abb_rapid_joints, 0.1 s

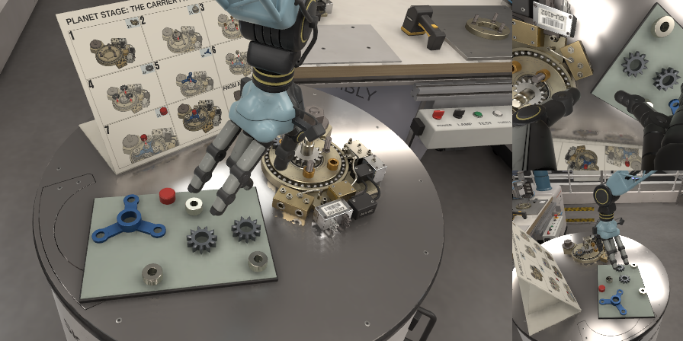R joints -14 40 35 97 -29 50 -154, 599 443 87, 2 1 -100, -81 -59 -2, 54, tips 0 -40 176, 30 123 159, 0 38 178, -30 123 159. Torso joints 624. Base. Camera 508 -99 584, 10 73 -67, 99 -8 7
MoveAbsJ [-14.3,40.4,35.5,97.4,-29.3,50.4,-154.1], vmax, fine, tool0;
g_MoveTo 54.2;
Set_thumb [0.0,-39.8,175.9];
Set_index [30.3,122.7,158.5];
Set_middle [0.0,37.7,178.0];
Set_ring [-30.3,122.6,158.5];
Set_torso [624.2];
Set_base [0.0,0.0,0.0];

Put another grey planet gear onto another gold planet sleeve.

MoveAbsJ [-9.8,36.5,35.5,106.1,-29.0,45.9,-153.6], vmax, fine, tool0;
g_MoveTo 54.8;
Set_thumb [0.0,-40.2,175.9];
Set_index [30.3,124.4,157.5];
Set_middle [0.0,37.8,178.5];
Set_ring [-30.3,124.5,157.5];
